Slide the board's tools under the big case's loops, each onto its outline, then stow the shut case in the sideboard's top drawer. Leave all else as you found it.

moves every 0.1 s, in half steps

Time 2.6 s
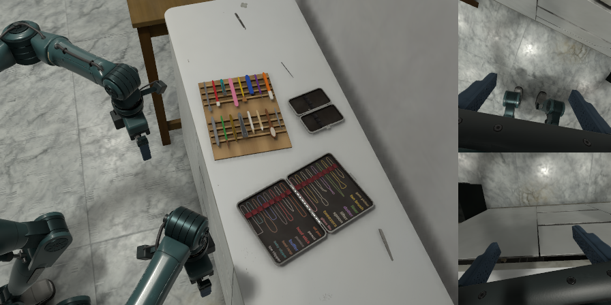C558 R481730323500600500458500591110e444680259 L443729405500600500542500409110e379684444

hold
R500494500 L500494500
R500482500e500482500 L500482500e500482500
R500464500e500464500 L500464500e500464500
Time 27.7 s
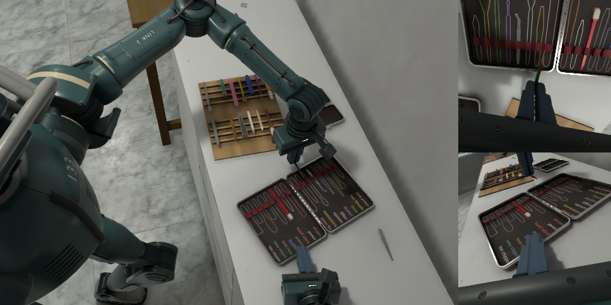C558 R540731334496540592600499504000e474697254 L539726388500600499408500461004e484653433

L599504438499486498500
L600506439499486498500e560516397
L594510444499488498500e551522394
L582516452499490498500e539530399
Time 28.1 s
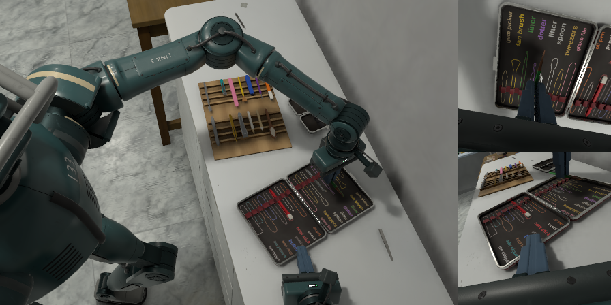C558 R540731334496540592600499504000e474697254 L561727374501600498413500451004e497656412

L553530470499494498500e523528427
L522540490e511524466
L507530502
L503512503
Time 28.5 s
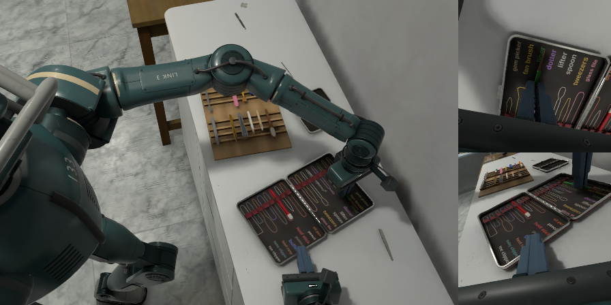C558 R540731334496540592600499504000e474697254 L568733370502600497414500449004e500662402

hold
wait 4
L501502502
L501502502500498500500
hold
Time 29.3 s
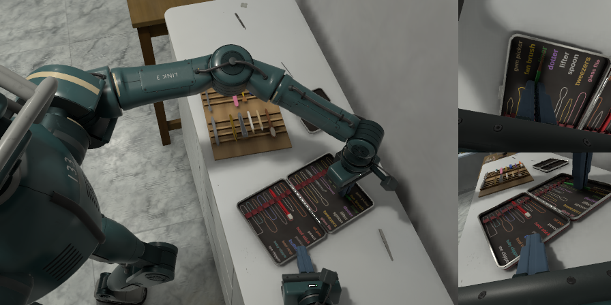C558 R540731334496540592600499504000e474697254 L568734370502600497414500448004e500662402

L500502500500500500500
hold
L498504504
L496510508500502500500
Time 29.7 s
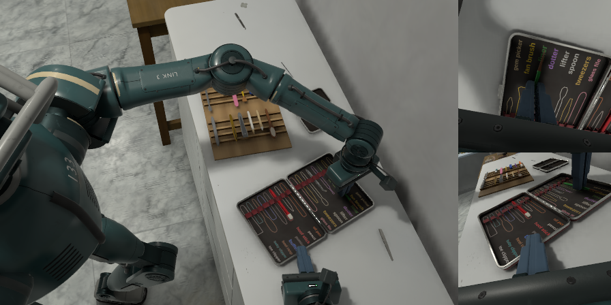C558 R540731334496540592600499504000e474697254 L568734371502600497414501448004e500662403

L493512513
L490510516500502500500
L490504519
L488502520
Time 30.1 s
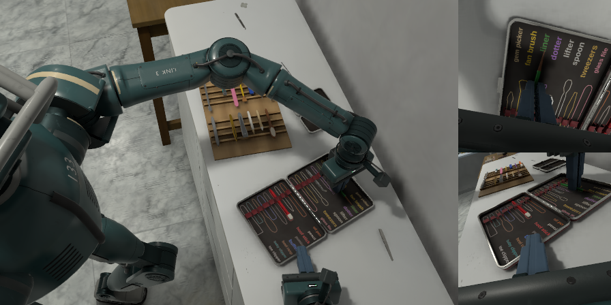C558 R540731334496540592600499504000e474697254 L566735374503600497414501449004e499662407

L486502524501500502500
L484504528
L486504530503500503500
L487502526
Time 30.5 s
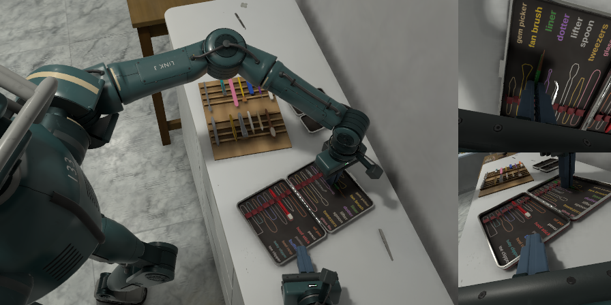C558 R540731334496540592600499504000e474697254 L562736380501600498414500449004e497661412

L491502515
hold
L500500500500500500510
L500500500500500500506
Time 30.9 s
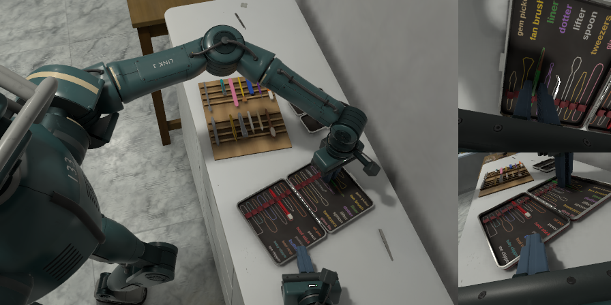C558 R540731334496540592600499504000e474697254 L562736381501600499414500449013e496661414

hold
hold
L502502499
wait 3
L500478500
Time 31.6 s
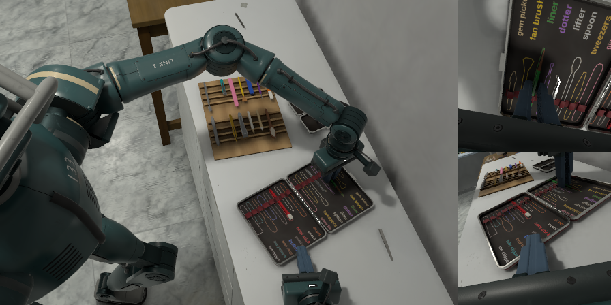C558 R540731334496540592600499504000e474697254 L562736381501600499414500449010e496661414

L498456507500500500503
L484450534500504500503
L465460565501508502500e465472565
L453478588501512502500e449474580
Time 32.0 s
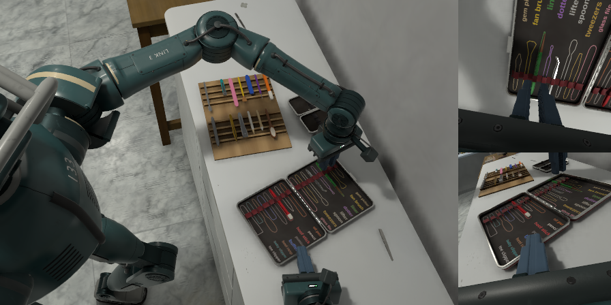C558 R540731334496540592600499504000e474697254 L558727388501600499412500452013e492656422

L449492593501514502500
L447500597501514502500
L447500600501514502500
L447500600501512502500
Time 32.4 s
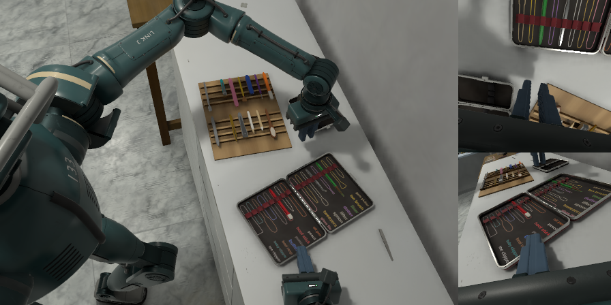C558 R540731334496540592600499504000e474697254 L547726408501600500408501461013e479655438

L447500597501512502500
L447498597500512500500
L447500597501514502500
L447500600501514502500
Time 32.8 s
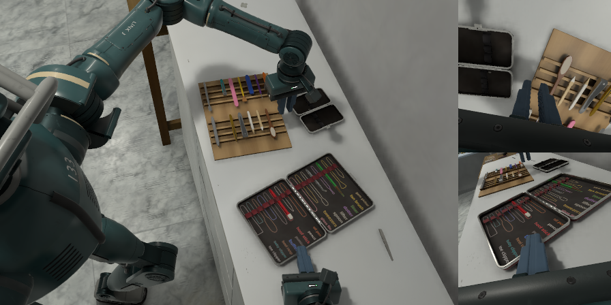C558 R540731334496540592600499504000e474697254 L535725428500600500405500470013e464658450

L447500597501512502500
L449502596501512502500
L454504586501512502500
L468514562501508502500
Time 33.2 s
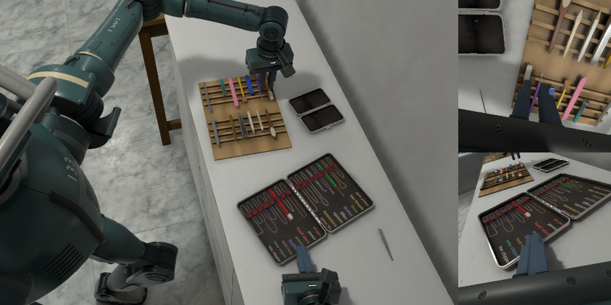C558 R540731334496540592600499504000e474697254 L524725447500600500402500479013e450661457

L482522535
L493520513501502502500
hold
hold
